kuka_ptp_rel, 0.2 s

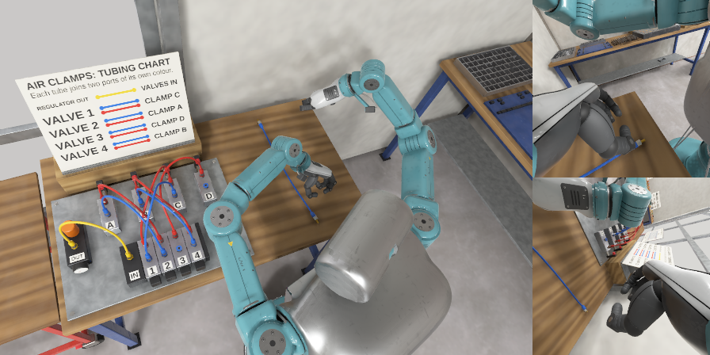R joints 93 53 -44 96 91 -85 -47, 570 -273 285, 48 -14 -87, 22 98 -3, 11, tips 18 28 107, 17 66 108, 7 43 74. L joints 99 -8 -84 70 124 -72 -17, 345 -169 141, -48 12 -87, 18 98 4, 11, tips 17 -29 106, 18 -66 108, 7 -43 74. Torso joints 236. Base. Camera 98 371 1125, 34 -38 -86, -58 -81 12

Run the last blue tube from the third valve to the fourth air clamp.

R: PTP_REL {A1 0.09, A2 -0.08, A3 -0.04, A4 0.12, A5 -0.07, A6 -0.06, A7 0.19}
L: PTP_REL {A1 0.01, A2 0.21, A3 0.02, A4 0.34, A5 -0.01, A6 0.09, A7 0.09}
SET_base({forward 4.0, left -28.6, turn_left 3.73})
